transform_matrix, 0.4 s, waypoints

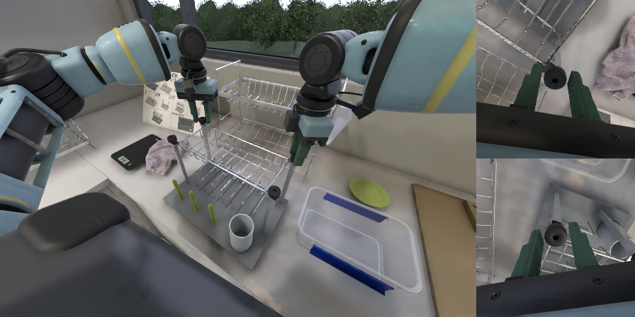R 499 38 1089, 0 0 -100, -91 -42 0, 33. L 546 358 1087, 0 0 -100, -27 96 0, 33. Base. Head 26 43. Camera 171 37 1353, 65 33 -68, 45 -90 0
right matrix: 0.419 -0.908 0.002 0.499 -0.908 -0.419 0.000 0.038 0.001 -0.002 -1.000 1.089; gripper: 0.033
left matrix: -0.964 -0.266 0.002 0.546 -0.266 0.964 -0.003 0.358 -0.001 -0.003 -1.000 1.087; gripper: 0.033
base: 0.000 0.000 0.000
head: 0.462 0.751

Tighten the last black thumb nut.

right matrix: 0.979 -0.204 0.000 0.499 -0.204 -0.979 0.003 0.038 0.000 -0.003 -1.000 1.089
left matrix: -0.362 -0.932 0.004 0.546 -0.932 0.362 0.000 0.358 -0.002 -0.003 -1.000 1.088
